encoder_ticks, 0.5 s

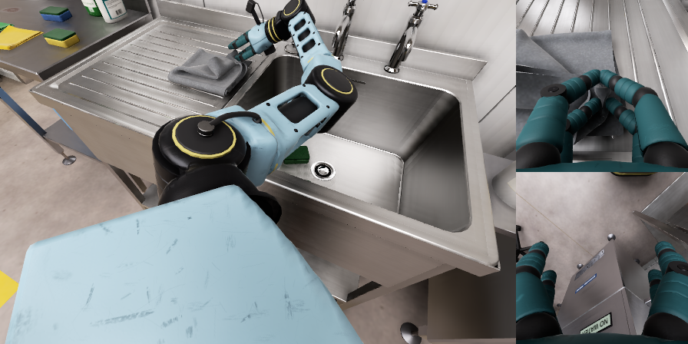R joints 145 54 -126 110 -59 91 136, 418 -242 1033, 0 0 -100, 0 100 0, 112, tips 19 -66 131, 19 66 131, -19 66 131, -19 -66 131. L joints 75 22 79 59 59 67 -24, 266 785 948, -60 60 -53, 70 71 0, 0, tips 19 3 132, 19 -7 132, -19 -7 130, -19 12 132. Torso joints 610. Camera 78 70 1302, 20 56 -80, 94 -34 0
3694,2664,611,3299,1376,3082,3596,112,19,-66,131,19,66,131,-19,66,131,-19,-66,131,2907,2293,2950,2718,2721,2807,1770,0,19,3,132,19,-7,132,-19,-7,130,-19,12,132,610

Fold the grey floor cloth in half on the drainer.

3694,2663,611,3298,1376,3083,3596,112,19,-66,131,19,66,131,-19,66,131,-19,-66,131,2906,2294,2952,2716,2722,2805,1771,31,19,26,131,19,-25,131,-19,-26,131,-19,26,131,610
